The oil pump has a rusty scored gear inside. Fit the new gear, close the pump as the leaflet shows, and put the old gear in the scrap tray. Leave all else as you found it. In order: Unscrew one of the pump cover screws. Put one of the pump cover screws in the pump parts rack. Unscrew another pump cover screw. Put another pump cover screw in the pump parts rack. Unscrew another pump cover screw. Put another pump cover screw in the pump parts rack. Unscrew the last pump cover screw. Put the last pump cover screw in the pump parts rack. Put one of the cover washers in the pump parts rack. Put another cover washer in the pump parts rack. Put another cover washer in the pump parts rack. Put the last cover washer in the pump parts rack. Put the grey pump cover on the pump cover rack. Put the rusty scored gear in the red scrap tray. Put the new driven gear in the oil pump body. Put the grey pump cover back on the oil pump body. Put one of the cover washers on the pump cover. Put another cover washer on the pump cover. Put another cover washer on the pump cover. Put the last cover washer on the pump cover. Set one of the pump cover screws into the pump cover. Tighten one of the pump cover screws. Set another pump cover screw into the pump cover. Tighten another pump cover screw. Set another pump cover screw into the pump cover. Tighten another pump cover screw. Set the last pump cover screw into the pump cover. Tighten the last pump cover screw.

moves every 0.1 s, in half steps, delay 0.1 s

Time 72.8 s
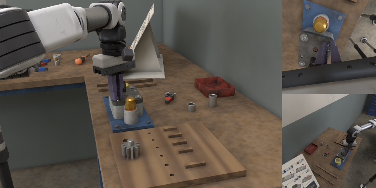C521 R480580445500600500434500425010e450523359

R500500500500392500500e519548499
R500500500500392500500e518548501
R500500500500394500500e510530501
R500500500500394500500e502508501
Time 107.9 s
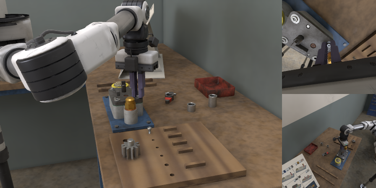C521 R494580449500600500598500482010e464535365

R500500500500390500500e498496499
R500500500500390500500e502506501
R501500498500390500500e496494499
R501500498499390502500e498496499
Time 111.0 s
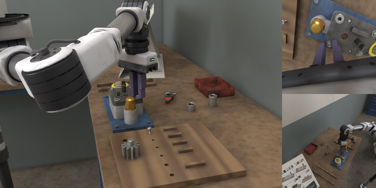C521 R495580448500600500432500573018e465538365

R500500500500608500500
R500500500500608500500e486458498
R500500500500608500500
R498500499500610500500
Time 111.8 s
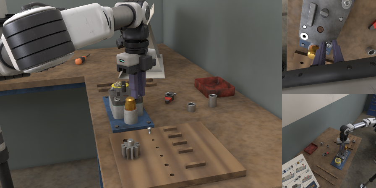C521 R494580448500600500574501567018e460522365

R500500500500610500500e493486502
R500500500501610498500e496492501
R500500500501608498500e499500498
R500500500500608500500e500498500
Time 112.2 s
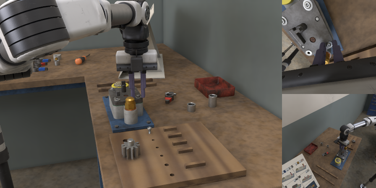C521 R494580448500600500599500484018e458517366

R500500500500610500500e498496501
R500500500500610500500e500502500
R500500500500610500500e500500500
R500500500500610500500e502506499
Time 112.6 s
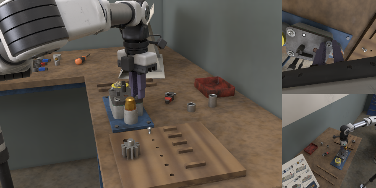C521 R494580449500600500565500424018e458517366

R500500500500608500500e498494501
R500500500500608500500e502502499
R500500500500610500500e500498500
R500500500500610500500e504510499
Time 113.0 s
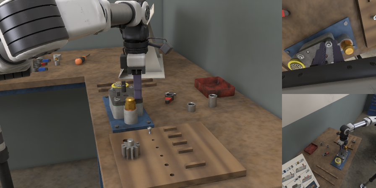C521 R494580449500600500481500402018e458517366

R500500500500610500500e499500502
R501500502500606500500e501500502
R500500500500598500500e502502501
R500500500500586500500e498494501
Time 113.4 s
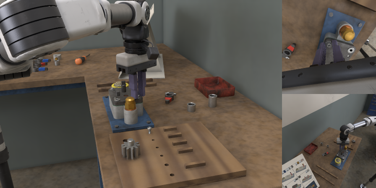C521 R495580449500600500423500436018e458517366

R501500498500564500500e495482505
R500500500500540500500e495484505
R500500500500520500500e497490503
Re499498502
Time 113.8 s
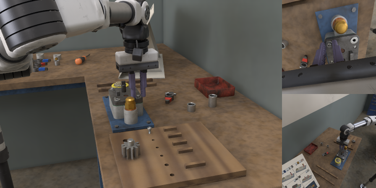C521 R495580449500600500404500473018e457514366

hold
hold
R500500500500500500482
hold
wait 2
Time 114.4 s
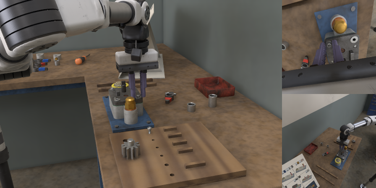C521 R495580449500600500404500474014e457514366

hold
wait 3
R500500500500494500500
R500498500500484500500
R500498500500464500500
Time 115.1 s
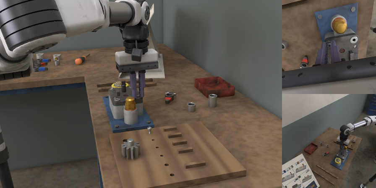C521 R495580449500600500405500469010e457515366

R500498500500442500500
R500498500500422500500
R500498500500406500500
R500498500500394500500e516546494
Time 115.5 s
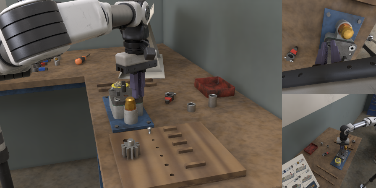C521 R495580449500600500435500424010e459521365

R500498500500390500500e516548496
R500498500500392500500e513544497
R500498500500392500500
R500500500500390500500
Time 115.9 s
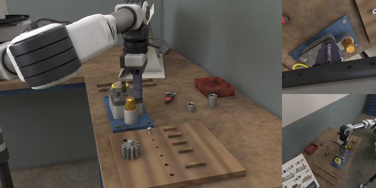C521 R494580449500600500498500400010e462528365

R500500500500390500500
R500498500500392500500e506520500
R500498500500392500500e499500498
R500498500500390500500e502504501
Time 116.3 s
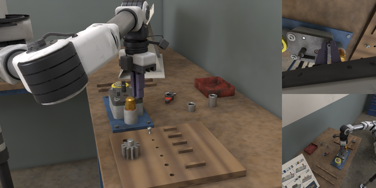C521 R494580449500600500571500429010e464535365

R500498500500390500500e497494497
R500500500500390500500e496492499
R500500500500390500500e500506500
R500500500500390500500e498494499
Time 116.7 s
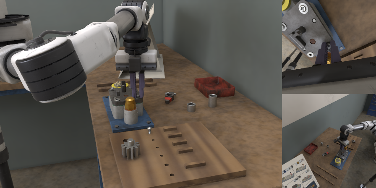C521 R494580448500600500600500502010e463534365

R500500500500392500500e500496500
R500500500500392500500e504510501
R500500500499390502500e500498500
R500500500500390500500e498498499
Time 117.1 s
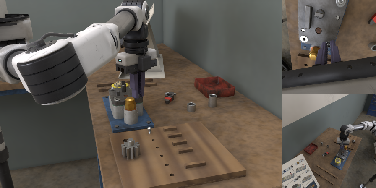C521 R494580448500600500561500579010e464534365

R501500498500390500500e500500500
R501500498500390500500e498494499
R500500500500392500500e502504501
R500500500500392500500e502506501
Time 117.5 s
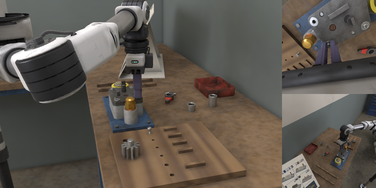C521 R495580448500600500495500600010e463534364

R500500500500390500500e499494502
R500500500500396500500e500502500
R500500500500408500500
R500500500500426500500
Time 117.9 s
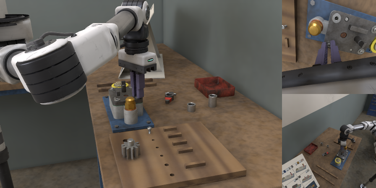C521 R495580448500600500427500569010e463535365

R500500500500448500500
R502500501500470500500
R500500500500486500500
hold
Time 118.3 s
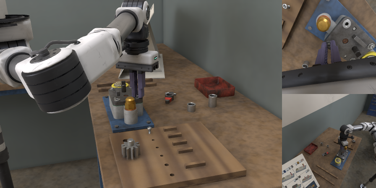C521 R495580448500600500409500541010e465539365

hold
R500500500500502500515
R500500500500502500508
hold
hold
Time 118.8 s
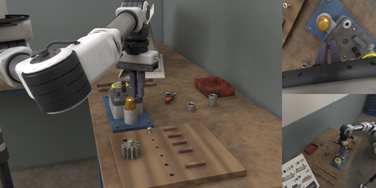C521 R495580448500600500409500541012e465539365

hold
R500500500500510500500
R500500500500524500500
R500500500500546500500
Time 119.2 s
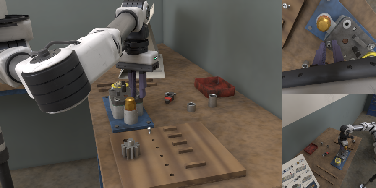C521 R495580448500600500411500545018e465538365

R500500500500568500500
R500500500498588499500
R500500500500602500500
R500498500500608500500
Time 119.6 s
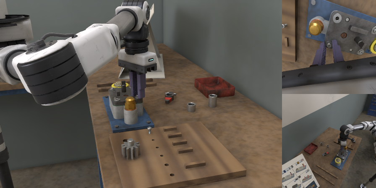C521 R495580448500600499446501584018e463532365

R500498500500610500500
R500500500500610500500
R500500500500608500500e483454501
R500500500500608500500
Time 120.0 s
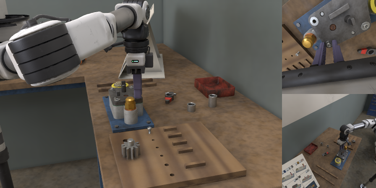C521 R495580448500600500514501599018e461526365

R500500500501610498500
R500500500501610498500e489466503
R500500500500610500500e498492499
R499500502500608500500e498492501
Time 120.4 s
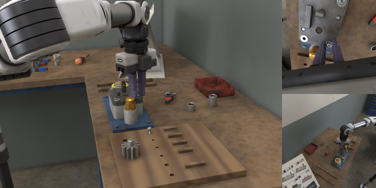C521 R494580448500600500581500559018e458517366

R499502502500608500500e500504500
R500500500500610500500e498498499
R500500500500610500500e503510497
R501500498500610500500e499500498
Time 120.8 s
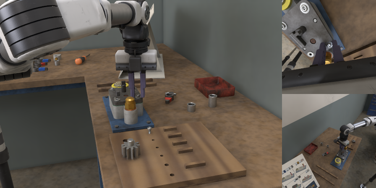C521 R494580449500600500596500474018e458517366

R500500500501608498500e499502498
R501500498500608500500e498498499
R500500500500610500500e498492501
R502500501500610500500e502500501
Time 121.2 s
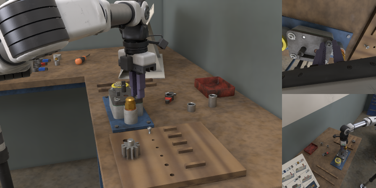C521 R494580449500600500549500413018e458516366

R499500502500608500500e502500501
R500500500500608500500e502508499
R500500500500610500500e498494501
R500500500500610500500e502502501
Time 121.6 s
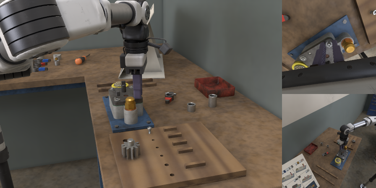C521 R494580449500600500471500404018e458517366

R500500500500608500500e499496502
R500500500500598500500e499496502
R500500500500584500500e502506501
R500500500500562500500e502506501
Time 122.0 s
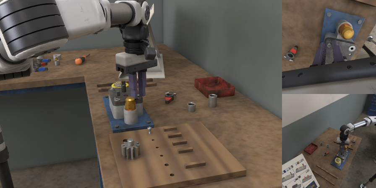C521 R495580449500600500414500449018e458517366

R500500500500542500500e499498502
R500498500500522500500
R500500500
hold
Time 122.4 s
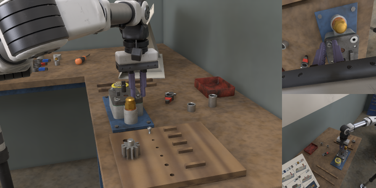C521 R495580449500600500404500473018e458516366

hold
R500500500500500500482
hold
hold
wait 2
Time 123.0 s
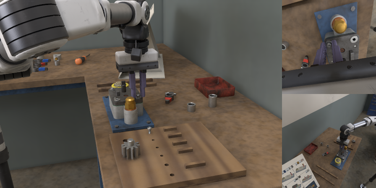C521 R495580449500600500403500474011e458516366

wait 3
R500500500500498500500
R500498500500488500500
R500498500500476500500
R500498500500454500500
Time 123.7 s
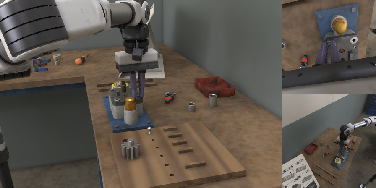C521 R495580449500600500405500468010e458517366

R500498500500432500500
R500498500500412500500
R500498500500398500500
R500498500500392500500e516544496
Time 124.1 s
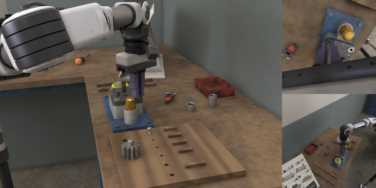C521 R495580449500600500443500418010e460524365

R500498500500392500500e515546498
R500498500500392500500
R500498500500390500500
R500498500500390500500
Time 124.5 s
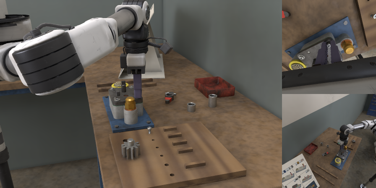C521 R494580449500600500519500402010e463533365

R500498500500390500500e501506498
R500498500500392500500e500498500
R500498500500392500500e501504498
R500498500500390500500e497494497
